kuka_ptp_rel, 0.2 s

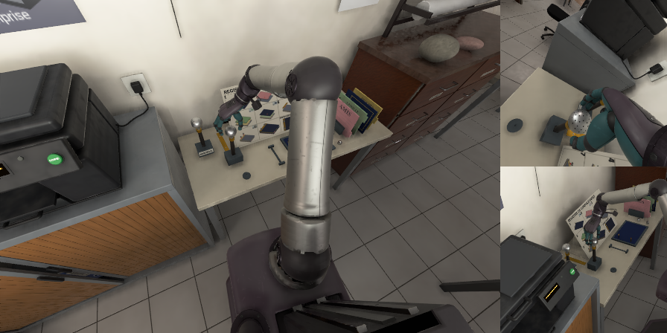R joints 14 43 16 74 28 68 -105, 592 75 210, 0 0 -100, -2 100 0, 65, tips 15 7 124, 24 87 126, 7 87 126, -10 40 66, -22 39 59. Torso joints 622. Camera 12 136 777, 55 -14 -82, -24 -97 0

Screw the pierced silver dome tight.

PTP_REL {A1 -0.18, A2 -0.04, A3 0.04, A4 -0.06, A5 -0.08, A6 -0.04, A7 0.06}
